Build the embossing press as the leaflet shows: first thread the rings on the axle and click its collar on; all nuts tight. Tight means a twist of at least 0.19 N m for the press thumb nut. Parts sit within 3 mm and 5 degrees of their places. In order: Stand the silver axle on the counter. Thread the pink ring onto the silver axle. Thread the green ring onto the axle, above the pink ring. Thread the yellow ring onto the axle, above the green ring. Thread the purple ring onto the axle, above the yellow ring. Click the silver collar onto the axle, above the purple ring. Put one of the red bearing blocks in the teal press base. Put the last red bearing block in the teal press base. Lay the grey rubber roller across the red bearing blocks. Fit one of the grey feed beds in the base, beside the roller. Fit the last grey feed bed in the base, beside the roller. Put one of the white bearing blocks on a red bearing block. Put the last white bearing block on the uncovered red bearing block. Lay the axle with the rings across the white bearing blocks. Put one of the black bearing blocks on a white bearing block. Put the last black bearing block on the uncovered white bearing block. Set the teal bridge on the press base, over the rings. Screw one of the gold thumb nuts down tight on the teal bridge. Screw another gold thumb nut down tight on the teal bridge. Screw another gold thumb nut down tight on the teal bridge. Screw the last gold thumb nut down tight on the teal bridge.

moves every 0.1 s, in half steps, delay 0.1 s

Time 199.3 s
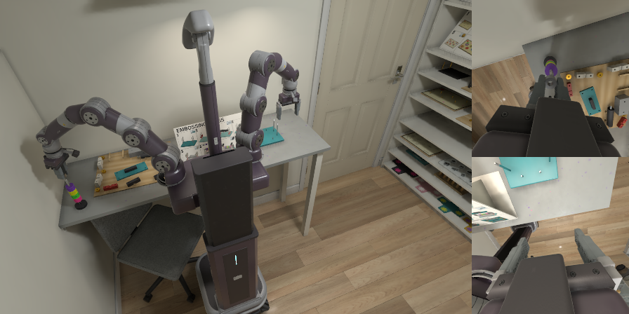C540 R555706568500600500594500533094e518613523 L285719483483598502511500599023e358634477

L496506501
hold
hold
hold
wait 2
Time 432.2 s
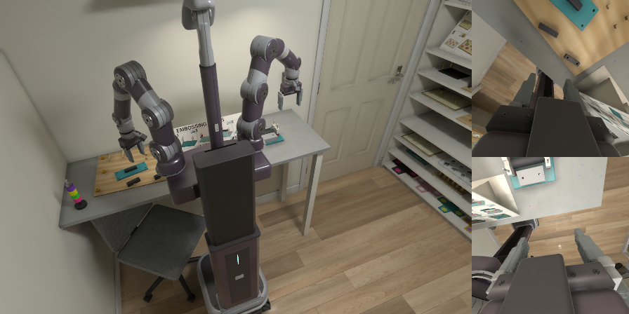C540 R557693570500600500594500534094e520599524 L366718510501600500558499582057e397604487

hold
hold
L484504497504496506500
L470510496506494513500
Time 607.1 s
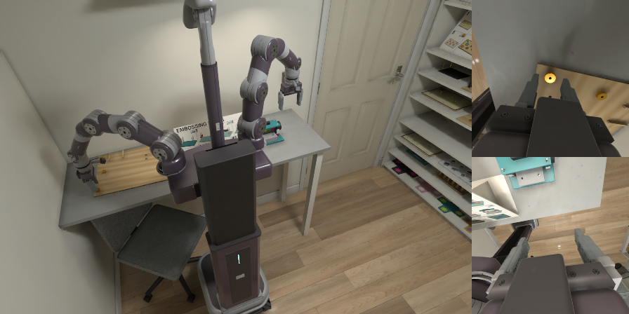C540 R557693570501600500594499534094e520599524 L299762506500600500467500594046e346655493

hold
hold
L502502501
L502506501
L502508501
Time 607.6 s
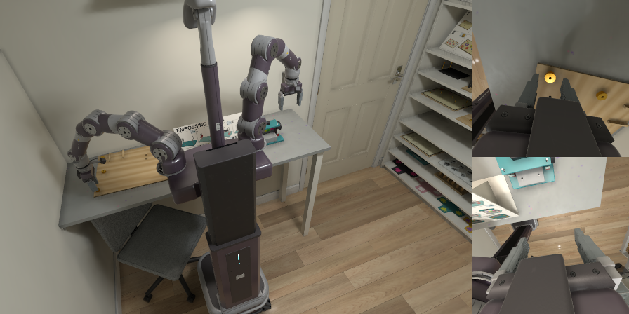C540 R557693570501600500594499534094e520599524 L299763506501600500467500594046e345656493

L502508501
L502508501499500502500
L503508499
L503510499
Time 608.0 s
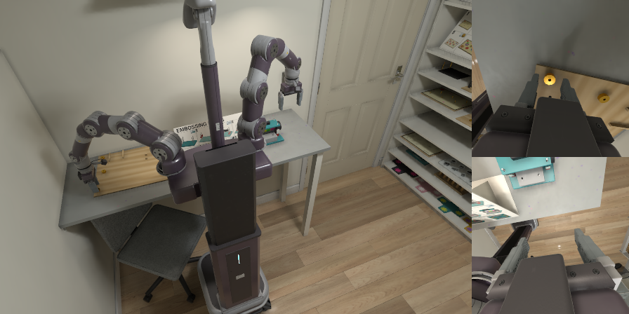C540 R557693570501600500594499534094e520599524 L299765506500600500467500594046e345657494

L502508501
L502508501
L502508501
L503508499
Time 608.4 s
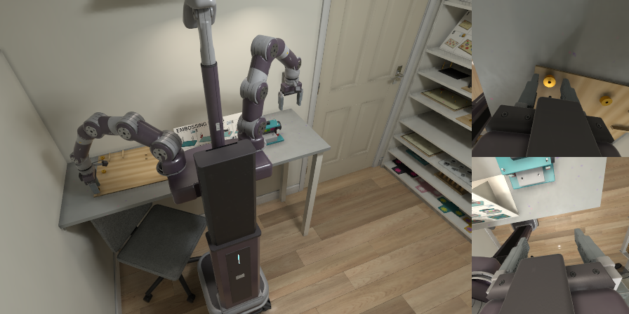C540 R557693570501600500594499534094e520599524 L299768507500600500467500594046e345659494

L503508499
hold
hold
hold
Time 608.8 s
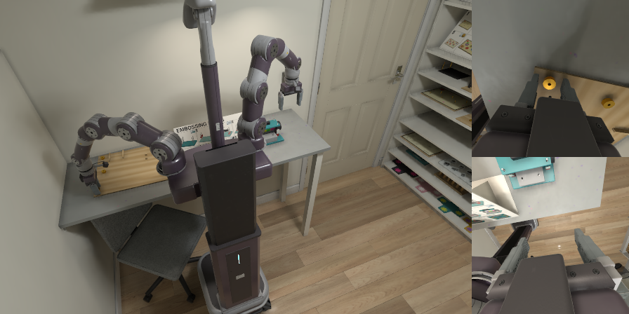C540 R557693570501600500594499534094e520599524 L299769507500600500467500594046e345660494

L503498499500498500460
L503498499500498500460
L501498498500500500460
hold
hold
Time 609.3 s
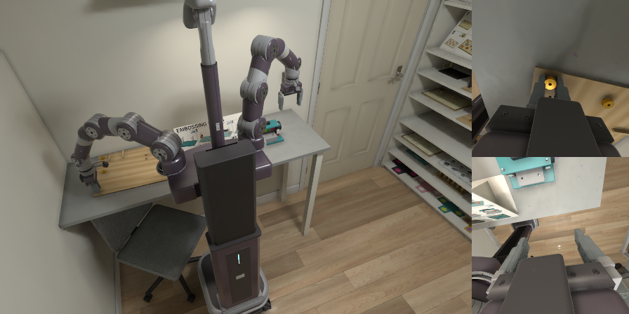C540 R557693570501600500594499534094e520599524 L299769506500600500467500594023e345660494

hold
L503492499
L503486499
L503478499
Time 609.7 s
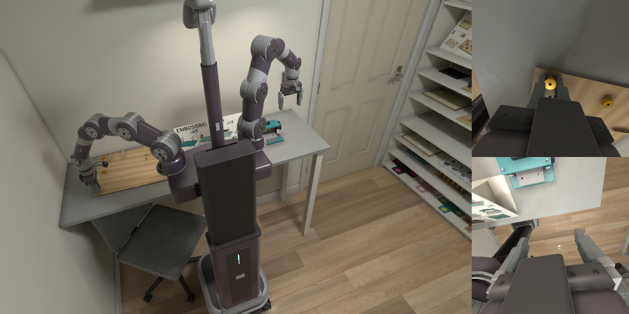C540 R557693570501600500594499534094e520599524 L299768506500600500467500594022e345659494

L503472499
L502464501
L504460499
L513460500
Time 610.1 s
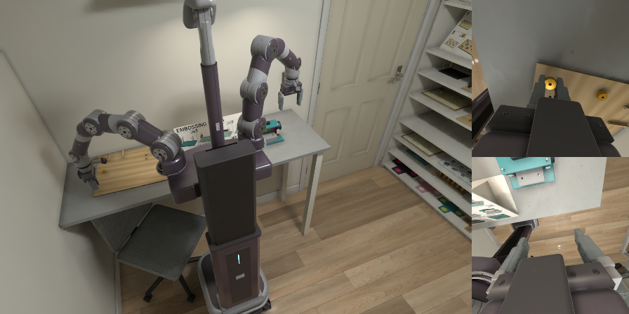C540 R557693570501600500594499534094e520599524 L299761506500600500467500594022e346653494

L525460502
L539450504
L547438505
L556436504
